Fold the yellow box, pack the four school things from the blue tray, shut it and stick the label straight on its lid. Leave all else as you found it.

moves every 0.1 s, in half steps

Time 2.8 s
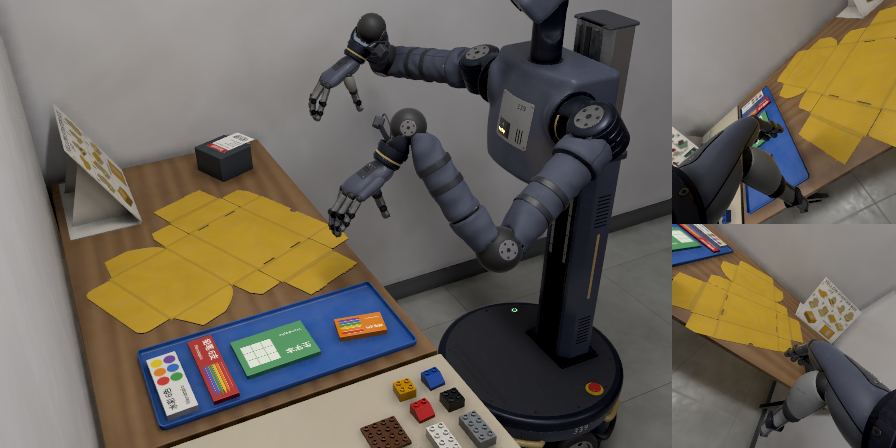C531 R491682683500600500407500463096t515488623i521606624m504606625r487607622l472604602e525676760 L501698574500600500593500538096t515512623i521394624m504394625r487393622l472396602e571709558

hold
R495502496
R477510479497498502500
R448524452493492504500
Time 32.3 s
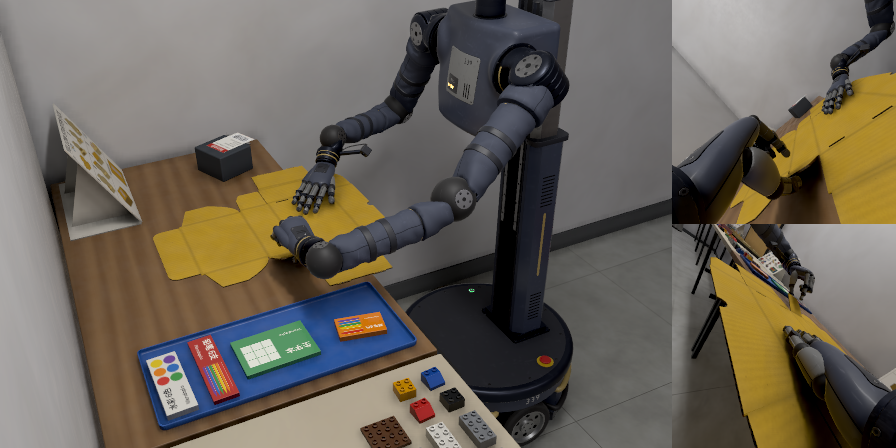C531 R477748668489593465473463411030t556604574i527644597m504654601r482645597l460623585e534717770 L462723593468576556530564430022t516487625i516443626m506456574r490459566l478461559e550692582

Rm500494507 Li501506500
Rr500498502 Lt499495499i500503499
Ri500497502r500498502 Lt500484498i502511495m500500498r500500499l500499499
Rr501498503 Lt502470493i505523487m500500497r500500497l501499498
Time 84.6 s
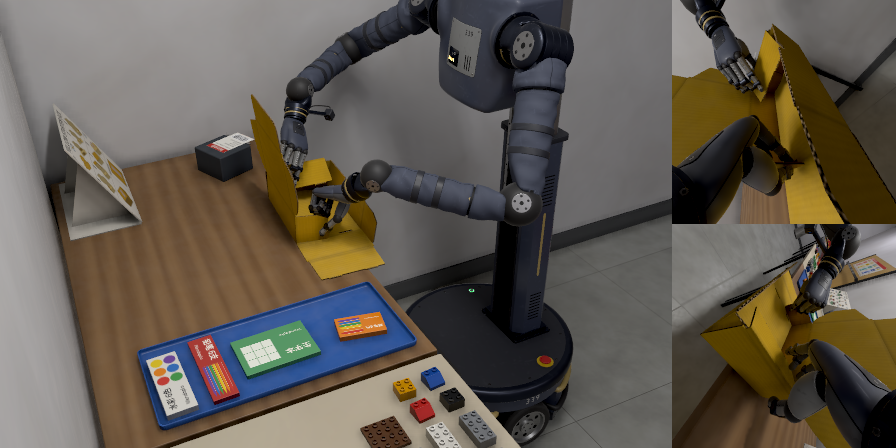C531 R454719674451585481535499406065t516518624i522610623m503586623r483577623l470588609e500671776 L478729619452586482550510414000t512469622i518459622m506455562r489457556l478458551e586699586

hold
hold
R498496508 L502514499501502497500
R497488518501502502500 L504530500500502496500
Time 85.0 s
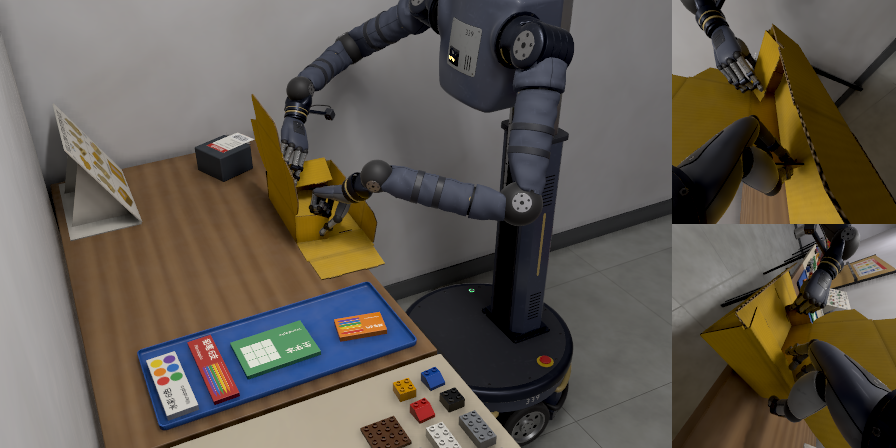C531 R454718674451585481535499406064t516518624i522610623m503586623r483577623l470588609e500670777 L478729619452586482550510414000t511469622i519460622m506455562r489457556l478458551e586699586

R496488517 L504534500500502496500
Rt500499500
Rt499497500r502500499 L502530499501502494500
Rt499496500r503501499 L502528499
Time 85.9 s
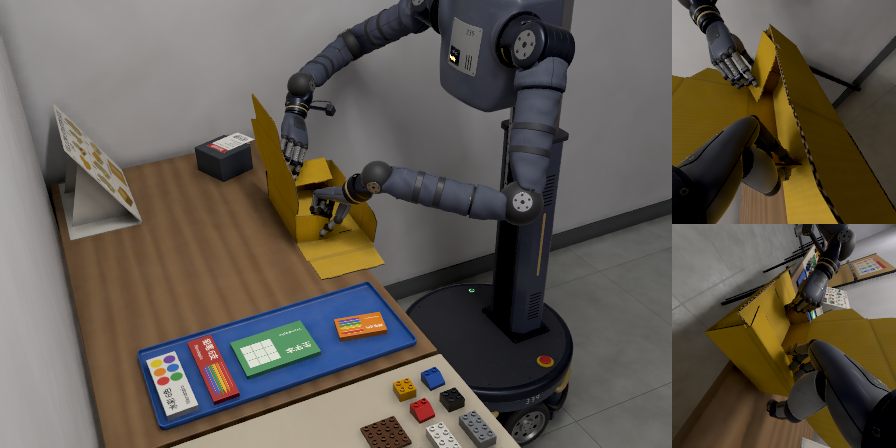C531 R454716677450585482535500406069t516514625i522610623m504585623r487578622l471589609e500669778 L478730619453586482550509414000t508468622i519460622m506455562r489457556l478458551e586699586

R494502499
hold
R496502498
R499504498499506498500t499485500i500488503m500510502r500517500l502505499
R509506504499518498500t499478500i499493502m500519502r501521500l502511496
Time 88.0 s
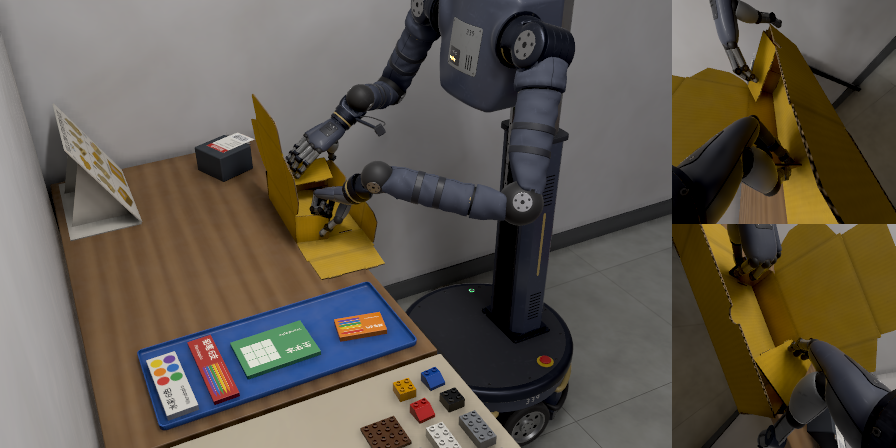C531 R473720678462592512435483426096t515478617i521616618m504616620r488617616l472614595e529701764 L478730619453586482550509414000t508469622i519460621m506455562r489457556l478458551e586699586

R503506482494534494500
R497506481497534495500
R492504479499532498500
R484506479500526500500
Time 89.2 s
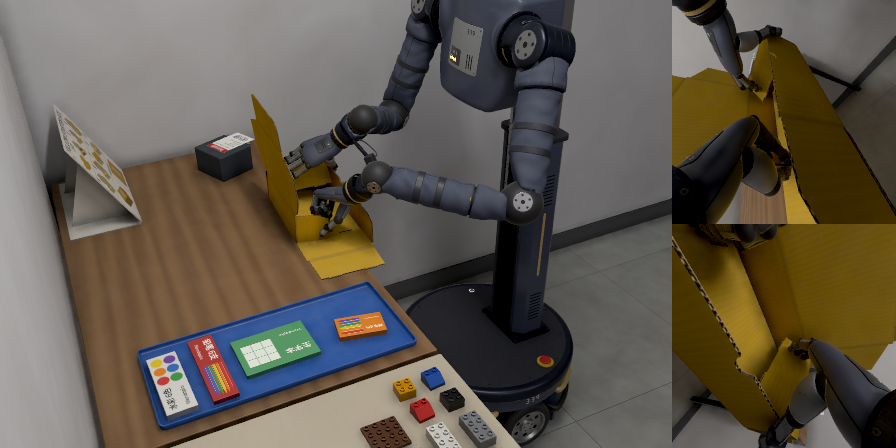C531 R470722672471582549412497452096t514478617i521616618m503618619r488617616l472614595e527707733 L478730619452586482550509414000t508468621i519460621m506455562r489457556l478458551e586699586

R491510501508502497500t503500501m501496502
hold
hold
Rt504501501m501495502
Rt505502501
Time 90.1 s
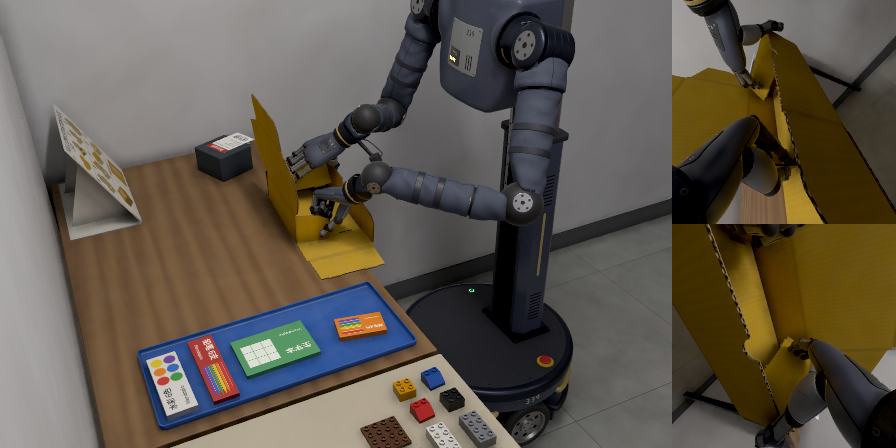C531 R472722675464579549418499443096t518478617i521616618m504617619r488617616l472614595e527707740 L478730619452586482550509414000t508469621i519460621m506455562r489457556l478458551e586699586

R503506531504464500500t501502501
R492506524503462498500t498500500
R487506520502462499500t497499499
R485506517502464499500t497499499m500495501
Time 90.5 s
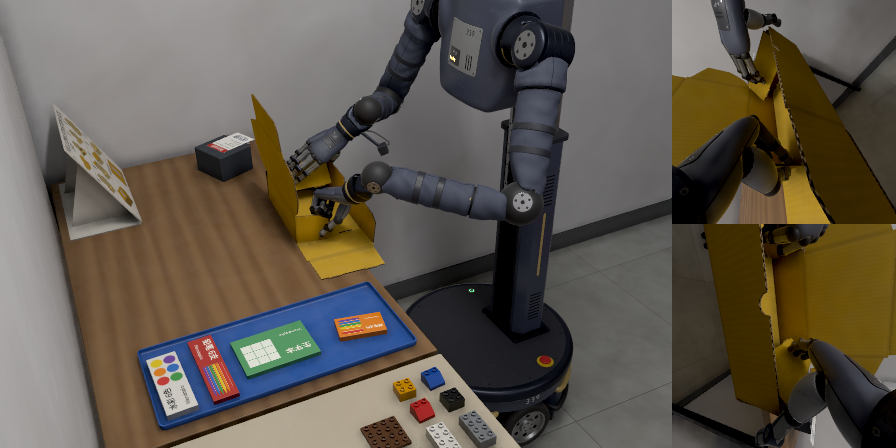C531 R471722680451578539437499422096t517479618i521616618m504616620r488617616l472614595e525703756 L478730619453586482550509414000t508469621i519460621m506455562r489457556l478458551e586699586

R481506515502464499500
R478506514502462499500
R479504516502462499500m500498501
R480504513502462499500
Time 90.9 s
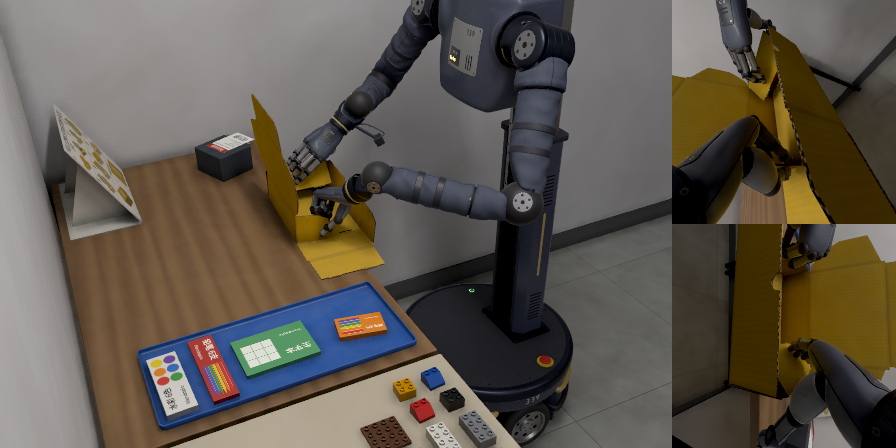C531 R468722682442577525460499408096t516478617i521616618m504614620r488617616l472614595e521694770 L478730619452586482550509414000t508469621i519460621m506455562r489457556l478458551e586699586

R479506511501462497500m500500501
R475506509501462494500
R472506504502464492500m501501500
R469506501501464490500
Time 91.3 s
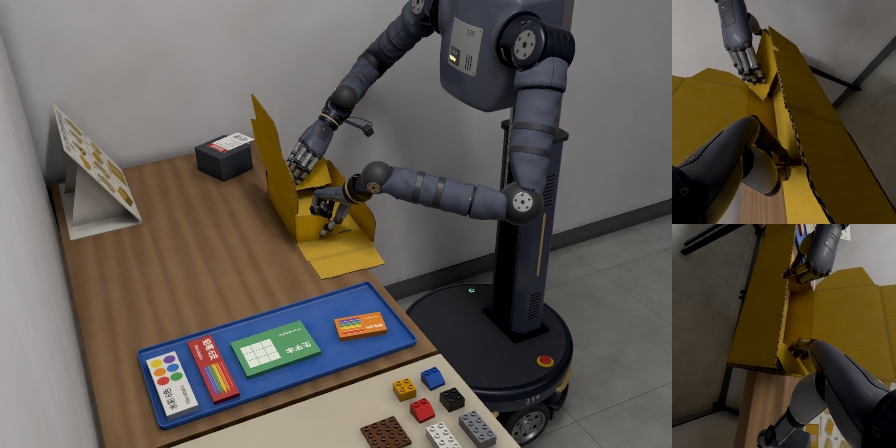C531 R463722683439579509486501401096t516478617i521617618m504614620r488617616l472614595e515683779 L478730619452586482550509414000t508469621i519460621m506455562r489457556l478458551e586699586

R468504502500464488500i500499501m501501499
R468502502501464490500
R465502501501464490500i501498501m500501499
R465504501501464490500i501497501
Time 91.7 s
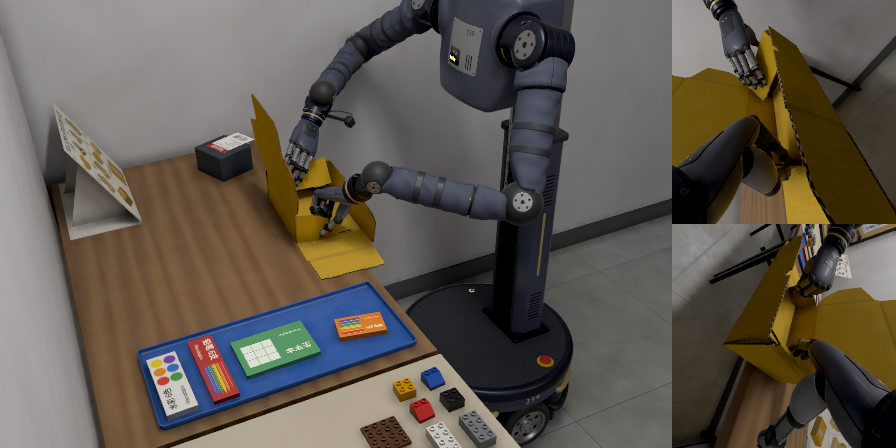C531 R458723682444583494513501401096t516478617i521618618m505615620r488617616l472614595e506671783 L478730619452586482550509414000t508469621i519460621m506455562r489457556l478458551e586699586

R468502502499468491500m499501500
R479502501500482496500i500496502
Ri499495502
R494502502
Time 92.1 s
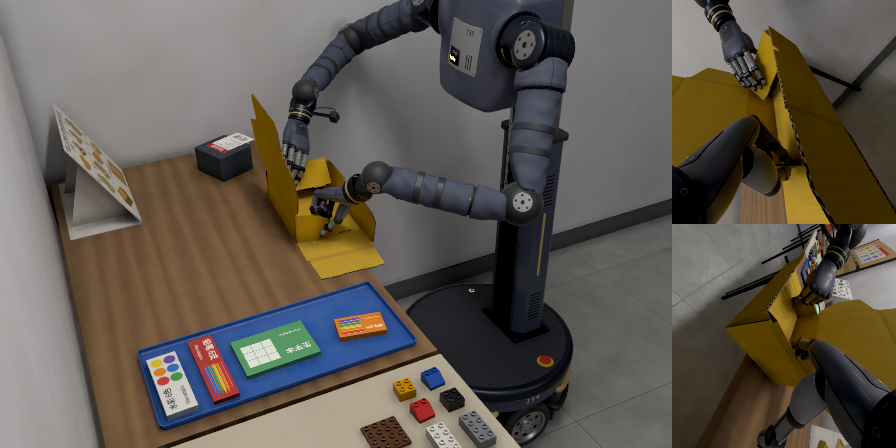C531 R454723682449585485528500404096t516478617i522618617m504616619r488617616l472614595e501666782 L478730619453586482550509414000t508469621i519460621m506455562r489457556l478458551e586699586

Ri499495502
R492504503501500497500i500495503
R492508505502498492500
R488510508504496488500i500494503
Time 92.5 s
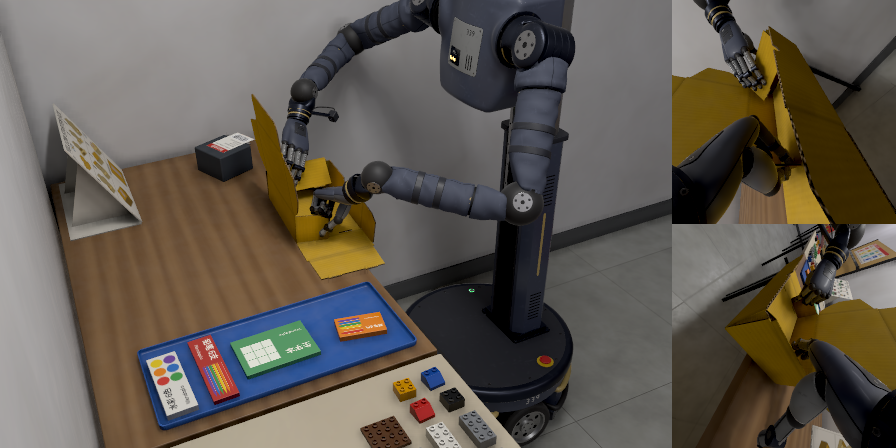C531 R454723682452587485529500404096t516478617i521618618m504616619r488617616l472614595e500666781 L478730619453586482550509414000t508469621i519460621m506455562r489457556l478458551e586699586

R488510508504494488500
R488510508504496488500i500493503e487490491
R488510508505498490500
R488510508505498490500i500492503
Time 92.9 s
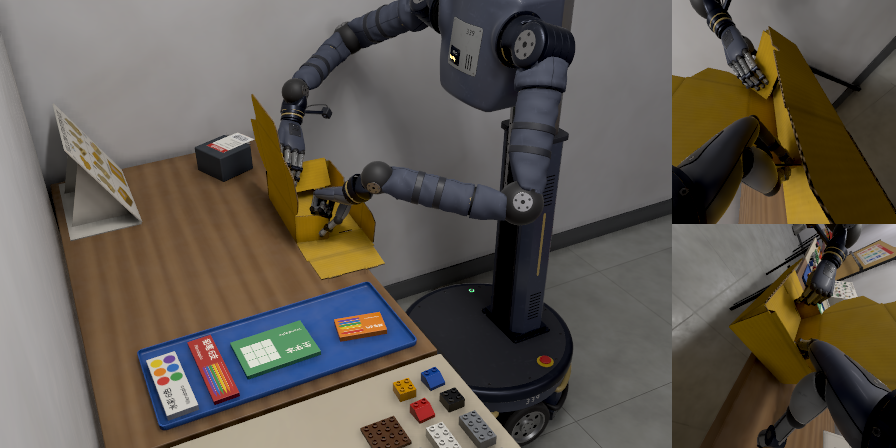C531 R453724683459590486532500405096t516478617i521618618m504616619r488617616l472614595e499665780 L478730619453586482550509414000t508469621i519461621m506455562r489457556l478458551e586698586

R489512509504498491500
R488508508502498492500i500492503
R490506506
hold
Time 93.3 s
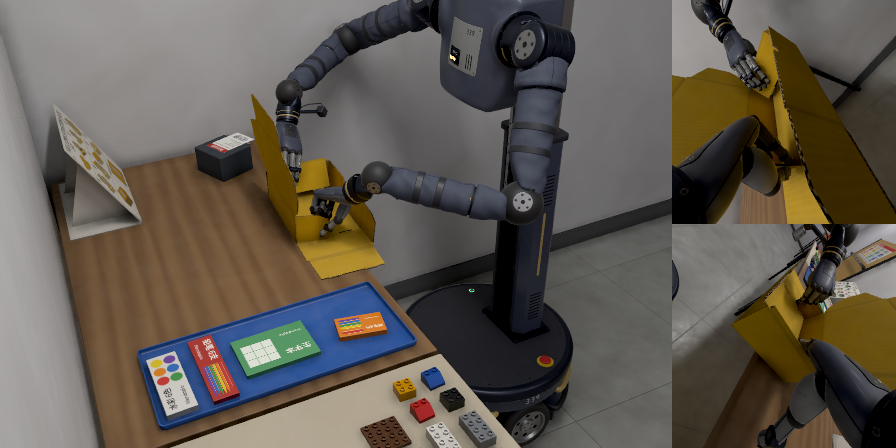C531 R452726684465593487533499406096t516478617i521617618m504616619r488617616l472614595e498665778 L478730619453586482550509414000t508468621i519461621m506455562r489457556l478458551e586699586

hold
Ri501498501
Ri500499501
hold
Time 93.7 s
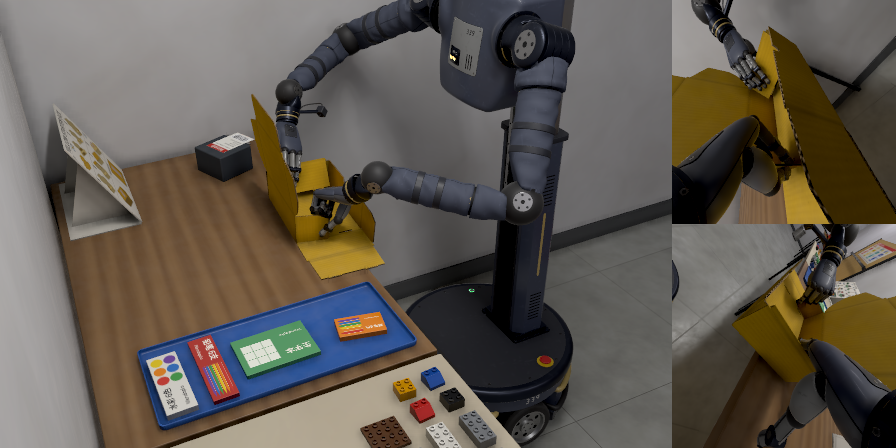C531 R452726684464593487533499406096t516478617i521619617m504617619r488617616l472614595e498665778 L478730619453586482550509414000t508469621i519461621m506455562r489457556l478458551e586699586

R495504503502500499500
hold
hold
Ri501496502
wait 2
R496502498
R498500494
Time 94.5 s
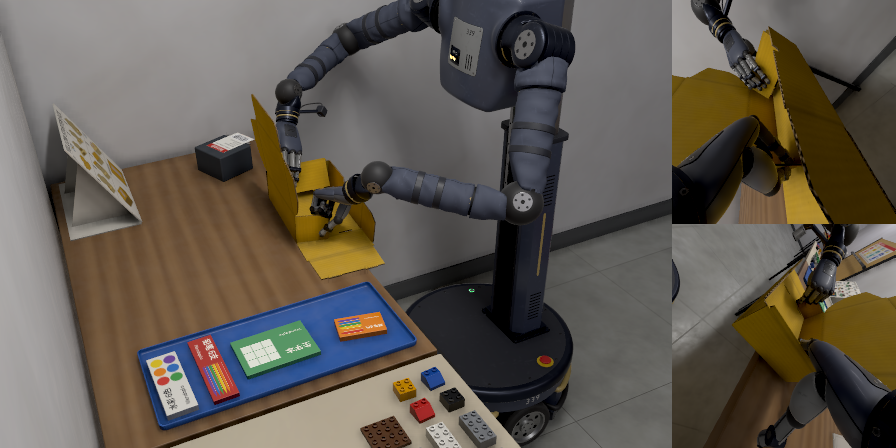C531 R452726684465593487533500406096t516478617i522619617m503617619r488617616l472614595e497665778 L478730619453586482550509414000t508469621i519461621m506455562r489457556l478458551e586699586

R499500491i500497501
R500500488i500498501
R500502486
R500502486
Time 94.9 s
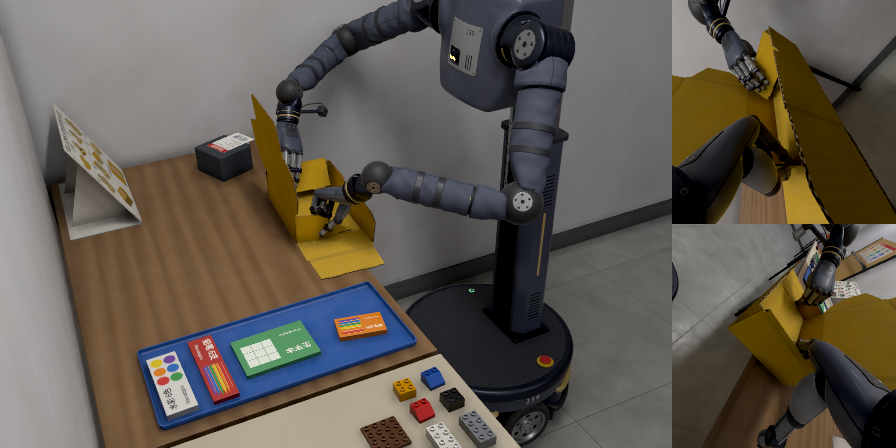C531 R453725682465593488533500406096t516478617i521617618m504616619r488617616l472614595e497665777 L478730619453586482550509414000t508469621i519460621m506455562r489457556l478458551e586699586

R501500487
R500500488
R499500491
hold
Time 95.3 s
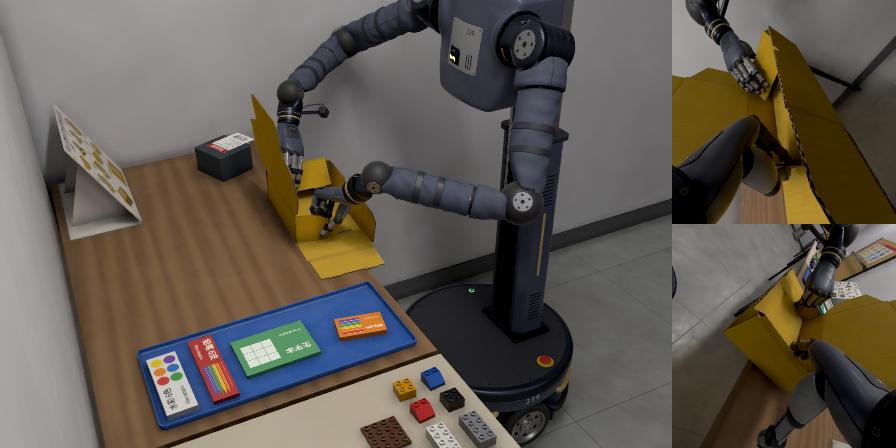C531 R454725680465593488533500406096t516478617i521617618m504616619r488617616l472614595e496666776 L478730619453586482550509414000t508469621i519461621m506455562r489457556l478458551e586699586

hold
hold
Ri500495502m500494502r499493503l499496504
Ri500493503m500492502l498496503
Ri501493503m500492502r500492503
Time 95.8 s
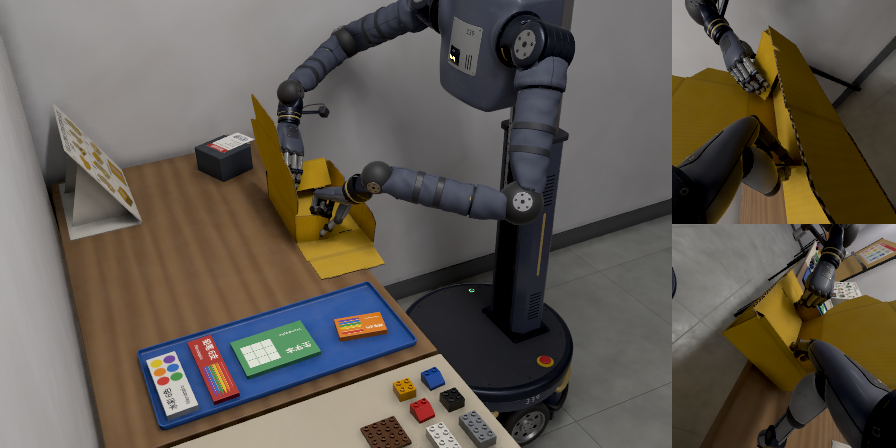C531 R454725680465593488533500406096t516478617i521614619m504612621r487612618l471610598e496666776 L478730619453586482550509414000t508469621i519460621m506455562r489457556l478458551e586699586

Ri501493503m500493502r500492502l499498502
R496504500i501492503m500494502r501492502l500498502
Rm500494501r500492502
Ri501492502m500492501r500494501l501498502
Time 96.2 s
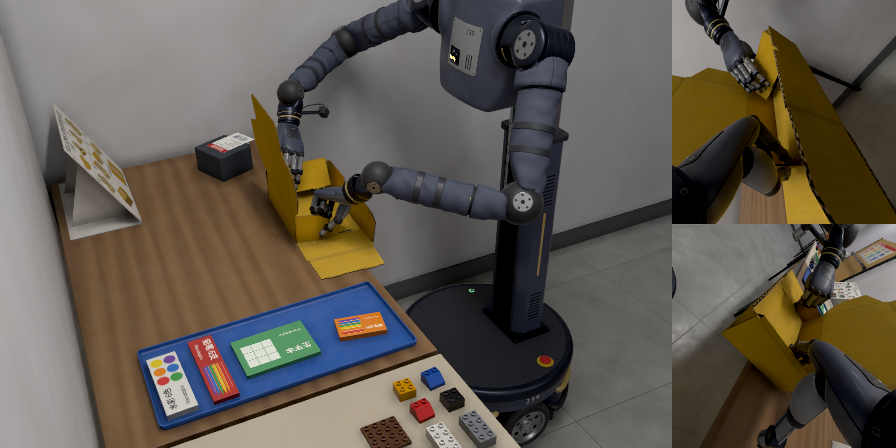C531 R454725680465593487533500406096t516478617i522609622m504605623r487603621l470608600e496666776 L478730619453586482550509414000t508468621i519460621m506455562r489457556l478458551e586699586

Ri500492502m501492501r500496501l501496502
Ri499492502m501493501l501497502
Ri498492502m501493501
Ri497492501m500493500l501498501
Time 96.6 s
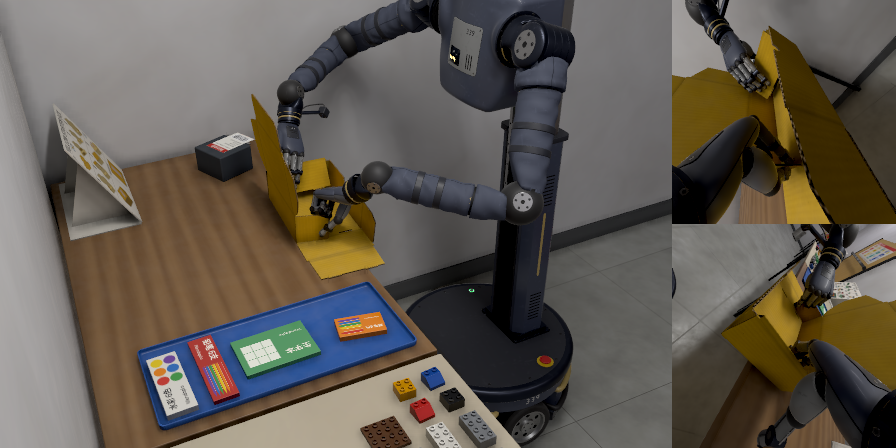C531 R454725680465593487533500406096t515478617i522604623m504600624r487599622l471605602e496666776 L478730619453586482550509414000t508468621i519461621m506455562r489457556l478458551e586699586

Ri497492501m500494500l501497502
Ri498492501
Rt500503502i501492502m500498502r500496500l501500500
R494502499t500504503l500499501
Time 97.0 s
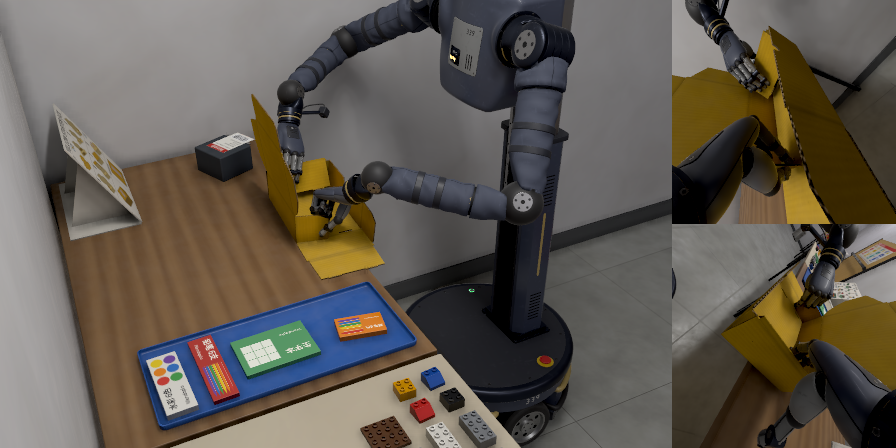C531 R454725679465593487533500406096t515480618i520600623m504598624r487597622l472602603e496666776 L478730619453586482550509414000t508468621i519461621m506455562r489457556l478458551e586699586

R497502495i501493502r500496500l500497502
R498502494r500495500l500497501
R498502494t500505503l500496502
R500502493t500505503r500495500l500499501
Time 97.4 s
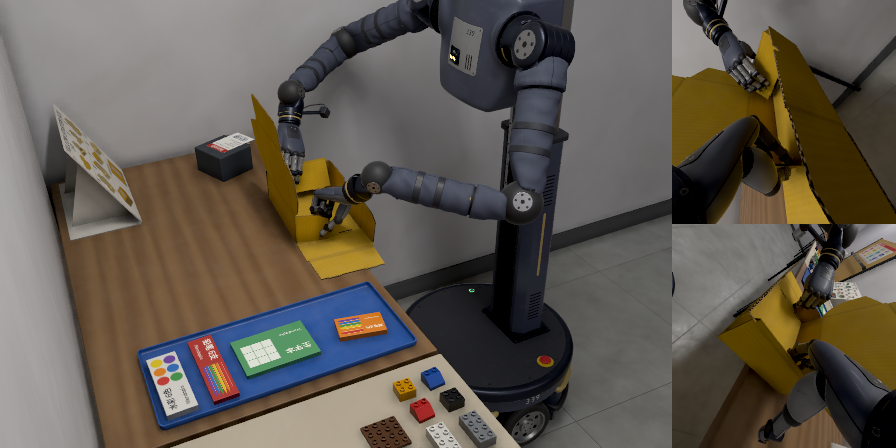C531 R455724678465593487533500406096t515483621i521597625m504596625r487592622l472599605e496666775 L478730619453586482550509414000t508469621i519461621m506455562r489457556l478458551e586699586

R500502493t500506503r500495500l500504498
R500502493t500507502r500495500l500501499
R500502493t500506502r500495500l500495502
Rt500506502r500495500
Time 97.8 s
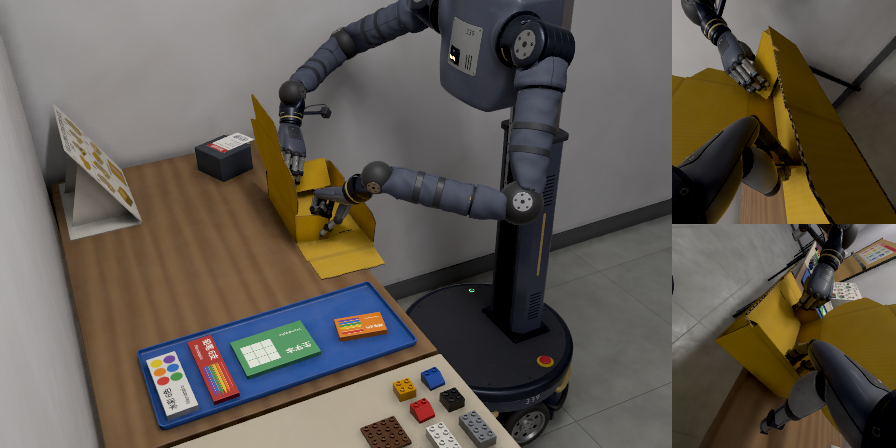C531 R455724677465593487533500406089t515491624i521594625m504596625r487586622l473594607e496667774 L478730619453586482550509414000t508469621i519461621m506455562r489457556l478458551e586699586

Rt500506501r500495500l500495502
Rr500495500l500494501
Rr500495500l500495501
Rt500503500r500500499l500497500
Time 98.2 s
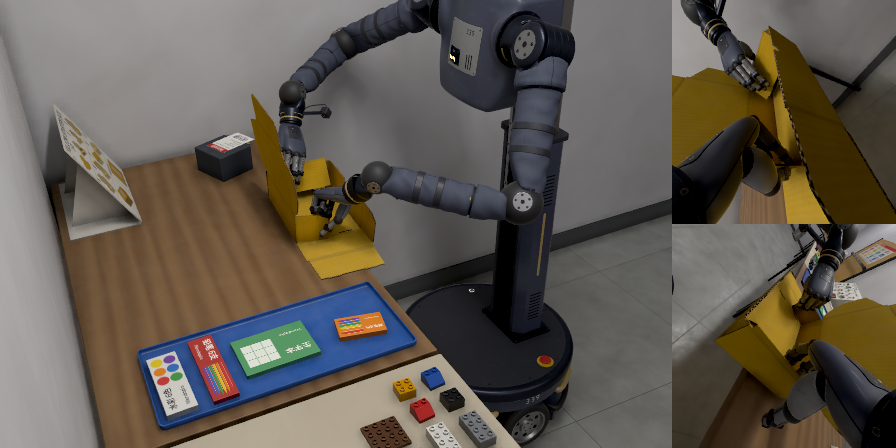C531 R455724677465593487533500406084t515496625i521594625m504596625r487581622l473583611e496667774 L478730619453586482550509414000t508469621i519460621m506455562r489457556l478458551e586699586

Rt500503500r500501500l499501499
Rt500503500r500501500l499503498
Rt500503500l499504498
Rl499508498
Rt500503500
Rl499507498
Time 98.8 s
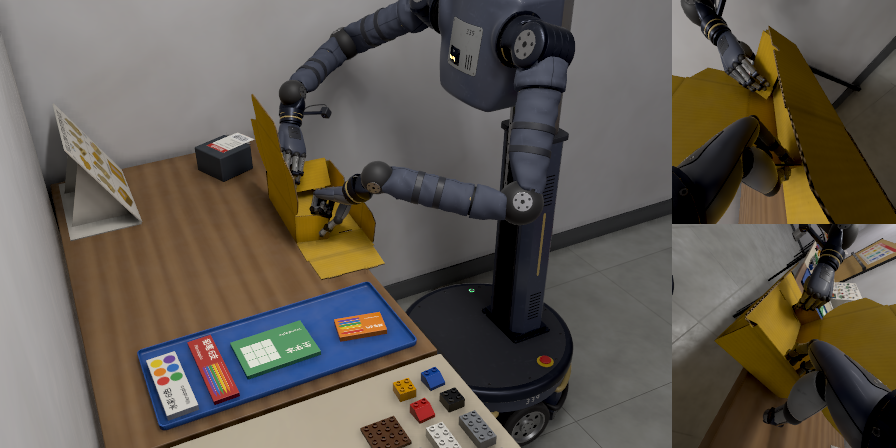C531 R455724677465593488533500406079t515501625i521594625m504596625r487583622l473588610e496667774 L478730619453586482550509414000t508469621i519460621m506455562r489457556l478458551e586699586

Rt500502500
Rt500502500
Rt500502500
hold
Rt500502500
Rt500502500
Rt500502500
Rt500502500
Rt499502500
Rt499502500
Rt500502500
hold
Rt500502500
Rt500502500
hold
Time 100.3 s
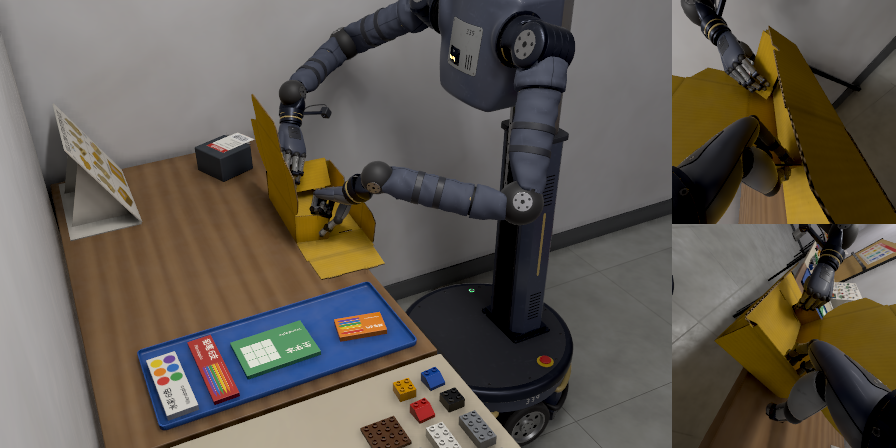C531 R455724677465593488533500406070t515510625i521594625m504596625r487583622l473589609e496667774 L478730619453586482550509414000t508469621i519460621m506455562r489457556l478458551e586699586

Rt500502500
hold
Rt500502500
Rt500502500
hold
Rt500502500
hold
Rt500502500
Rt500502500
hold
Rt500502500
Rt500502500
hold
Rt499502500
hold
Rt500502500
